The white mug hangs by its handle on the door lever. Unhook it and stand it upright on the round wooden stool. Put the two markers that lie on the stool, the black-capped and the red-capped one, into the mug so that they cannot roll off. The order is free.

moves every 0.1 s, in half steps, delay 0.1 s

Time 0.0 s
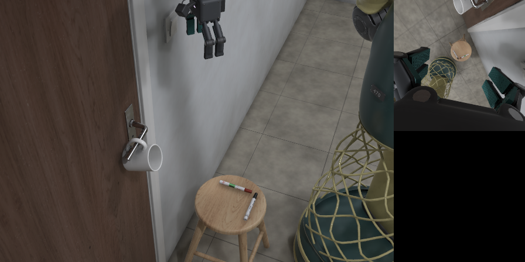C543 R504668519500600500462500593112e604573574

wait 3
Re497492499
Re495486498
Re495484498
R502502499e494482496
Re494478496
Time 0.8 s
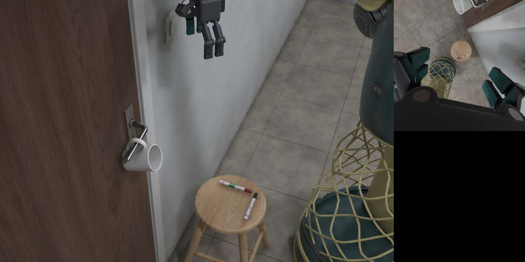C543 R504668519500600500462500593112e604571573

Re492476494
Re490474495
Re489470493
Re487468494
Re487468492
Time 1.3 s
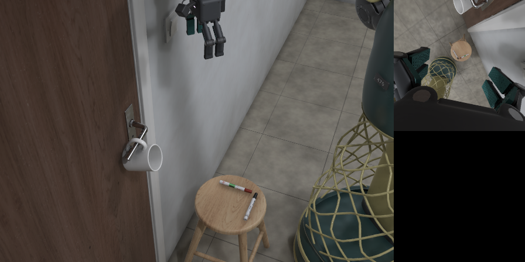C543 R504668519500600500462500593112e601564572

Re487468492
Re487468492
Re485468493
Re485468493
Re484468491
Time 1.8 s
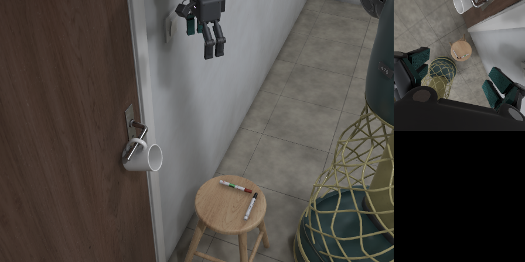C543 R504669519500600500462500593112e598555570

Re484468491
Re484468491
Re482470491
Re482470491
Re484470491
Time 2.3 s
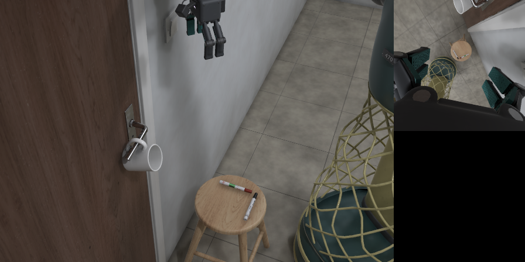C543 R504669519500600500462500593112e593546567

Re483470489
Re482470490
Re482470491
Re482472491
Re485478493
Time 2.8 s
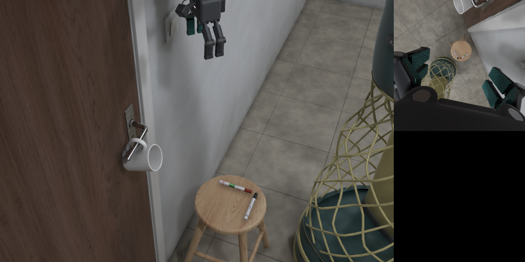C543 R504669519500600500462500593112e588538565

R500498500e489482493
Re492486494
Re492488496
R502498499
Re497494499
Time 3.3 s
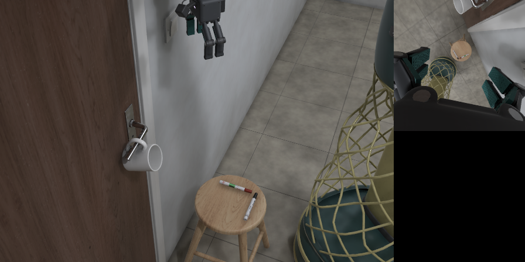C543 R504669519500600500462500593112e585534563

hold
hold
hold
hold
hold
Re484498527
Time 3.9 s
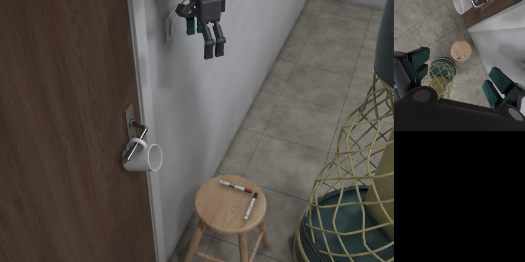C543 R504668519500600500462500593112e585533563

Re469500551
Re465504559
Re466508561
Re464510561
Re464512559
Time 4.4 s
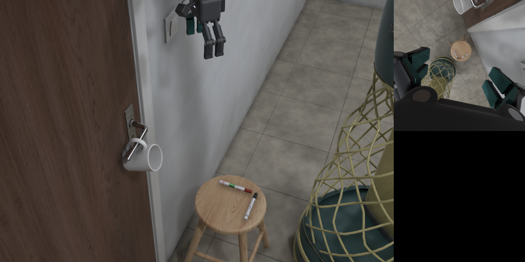C543 R504668519500600500462500593112e578533574

Re463514557
Re462518560
Re462522560
Re461526558
Re461528558
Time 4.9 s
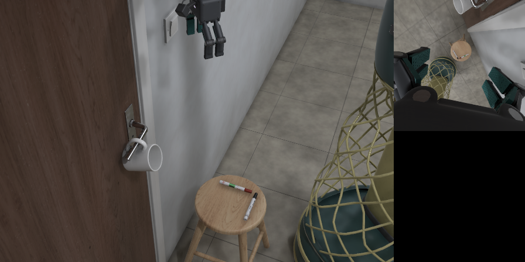C543 R504668519500600500462500593112e568538590

Re461532558
Re460534556
R499504498501502502500e476522528
R497512492502504506500e495504491
R499524484506506513500e511490454
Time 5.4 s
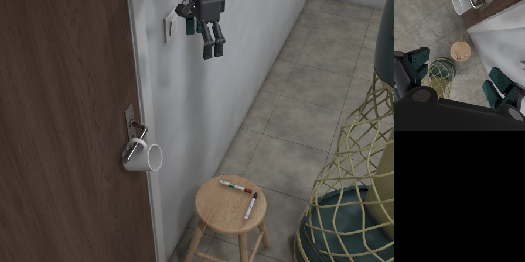C543 R503669519499600500463499593112e559545603

R496532476509510520500
R494542470511514526500
R491552469512516530500
R489556468513518531500e538498360
R489554468513518531500e526514374
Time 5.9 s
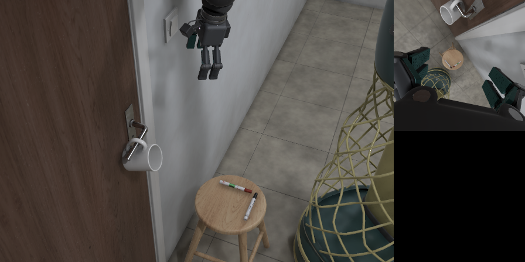C543 R501680512479597511476484596112e566541579

R489554470513516531500e521524383
R491554469514516533500e519534385
R491554467512516534500e519544383
R492556465511516532500e522552382
R491560463507514533500e514558394
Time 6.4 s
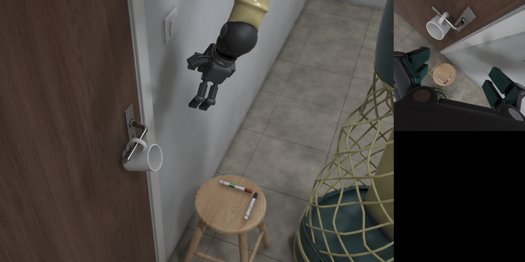C543 R498695504455585528499469595112e570549548

R489564462501512534500e501566413
R489568462493508534500e491568427
R489570462489506536500e485572438
R488570460487504536500e475580447
R487572458487502536500e467588459
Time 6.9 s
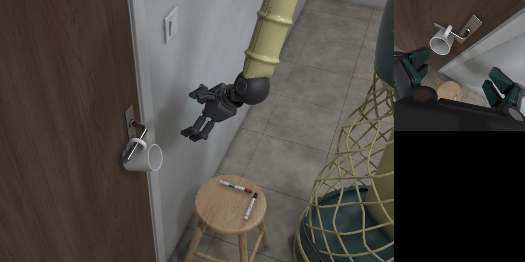C543 R495713494434569531518474595112e569567526

R485572457485502537500e457596468
R484570459485502537500e450604477
R474568469487504536500e443610488
R462566483490504533500e437614503
R449558499493506528500e432610524
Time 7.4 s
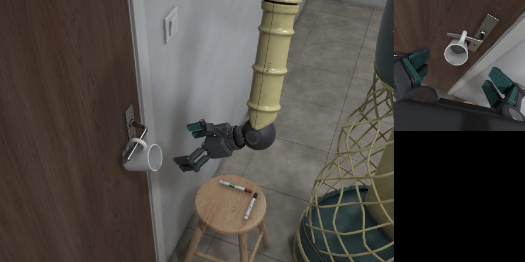C543 R490732483416548527527493596112e557593518

R443548512495506523500e435598538
R453534516500504517500e449574537
R469522515500502511500e468550524
R486510507500502506500e484526514
hold
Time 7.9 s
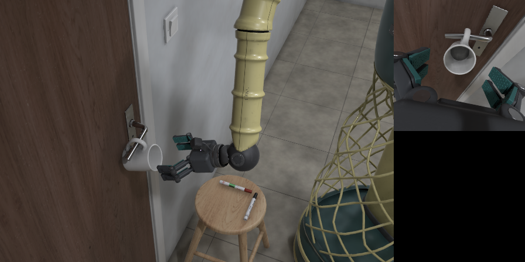C543 R478742486411536530532500595112e543616525

hold
hold
hold
R491502503e491510510
R477508508e478520527
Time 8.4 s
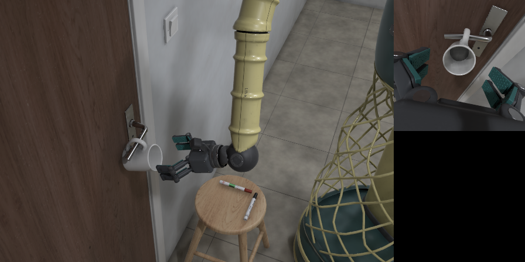C543 R478742486411535530532500595112e542617526

R458516514e469530538
R447520518e472532535
R449518518
R458514513
R475508507
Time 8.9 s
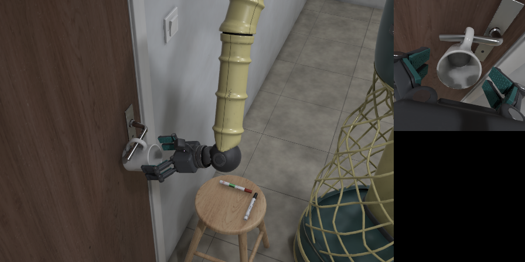C543 R466747490411535530532500595112e536624534

R487506505
hold
hold
R500498500500500500460
R500498500500500500460
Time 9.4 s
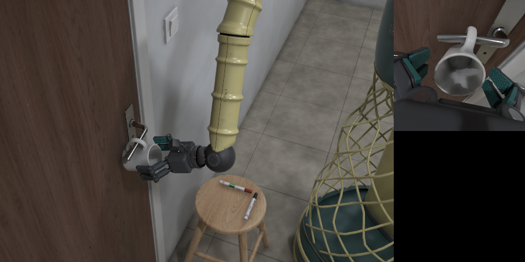C543 R463748491411535530532500595112e535626534

R500500500500500500460
R500500500500500500468
hold
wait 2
R499498498
R499496496
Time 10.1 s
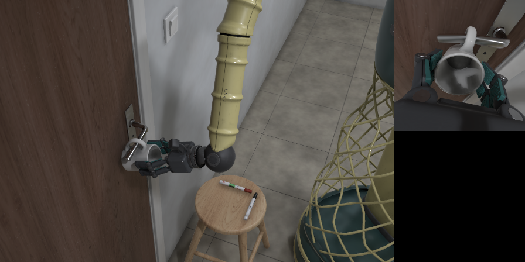C543 R463748491411535530532500595076e535626534

R499492490
R497488486
R496486482
R495488479
R495490474
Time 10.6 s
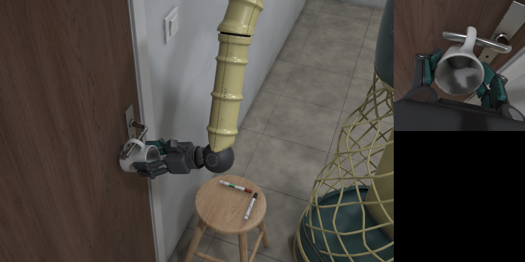C543 R462745487411535530532500595076e536625533

R494490470
R490490465
R489492462
R493496456e507522485
R506500449
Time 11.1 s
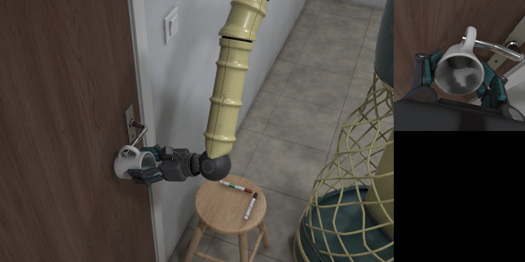C543 R460744478412535530532500595076e538627530

R529510450
R555516451
R573522462500496500500e517514475
R581530476501494496500e494522506
R569540503502492489500e483514523
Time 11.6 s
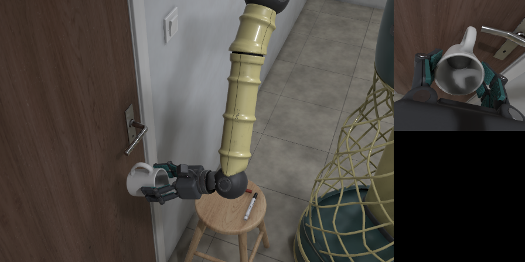C543 R472748466411536529530499595076e542633523

R555550530504488482500e480500528
R544556548505482477500
R540560560505480473500
R534560567507478470500
R533564571508478470500e466492561
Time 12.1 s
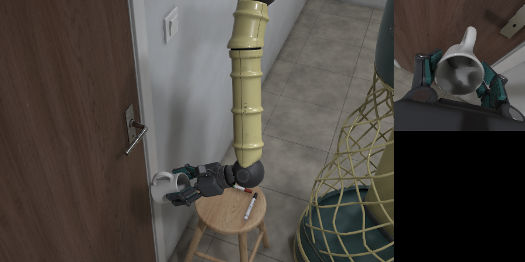C543 R486763476417553517515491598076e536633531

R534564573507478470500
R536564572506478468500
R537562570506478468500
R536560568507478470500
R535560570507478470500
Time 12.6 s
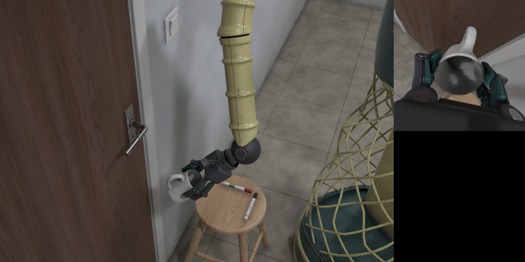C543 R495781495433574505490484598076e528632547

R536562572507478470500
R538562572507478470500
R535560570507478470500
R535558570507478470500
R535560570507478470500
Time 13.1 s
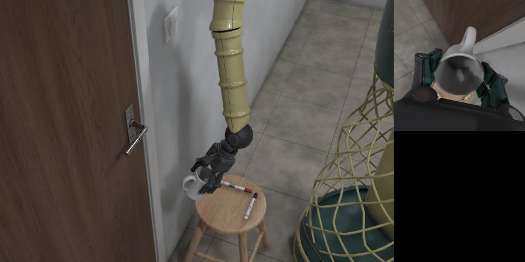C543 R505798514456590498464485592076e522635561

R537560570507478470500
R537560570507478470500
R537560570507480470500
R536560568507480472500
R532564561508480474500
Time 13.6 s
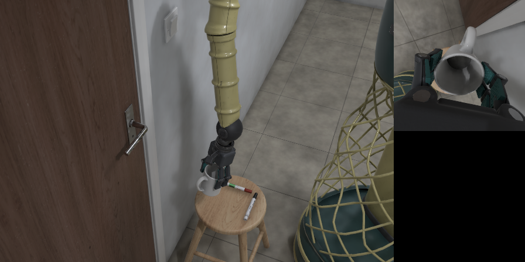C543 R515815533483599497443493582076e521641565

R527572552507482477500
R519580536505488483500
R511588519504492492500
R505588509
R501578504
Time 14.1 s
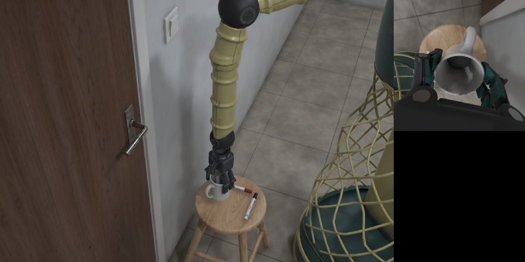C543 R521838543500600500433500574076e528657549

R500556500500500500500
R499532498
R499512498
hold
hold
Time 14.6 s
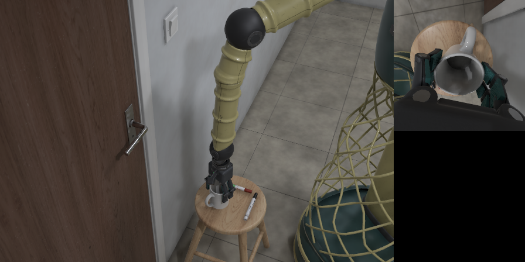C543 R521849543500600500433500574076e533671544

hold
R500504500
R499512498e507518491
R499524498502500499500e519528476
R497530499e526538470
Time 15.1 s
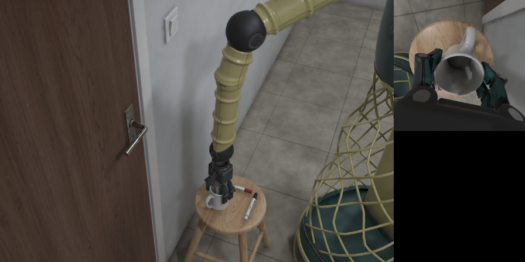C543 R520851543500600500433500574076e534673544

R501526497502500499500e522534478
R499518498e513522489
R500510500e507514495
R500506500500500500525e503508501
R500502500e501502502
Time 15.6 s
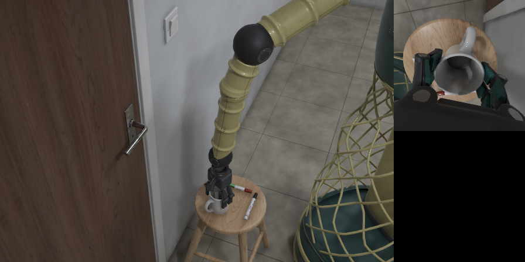C543 R520857543501600501433500574076e539681538

Re499502503
hold
R500498500
R500490500
R500476500
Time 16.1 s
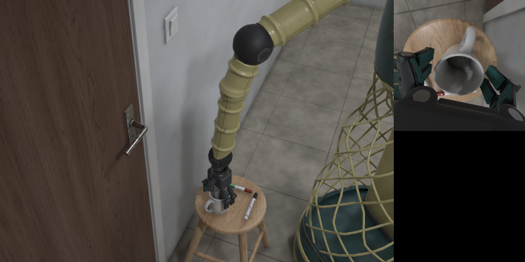C543 R520857543501600501433500574101e539681538

R500456500
R502438499
R513436494500494500500
R525444487500488500460
R545464476500480500460
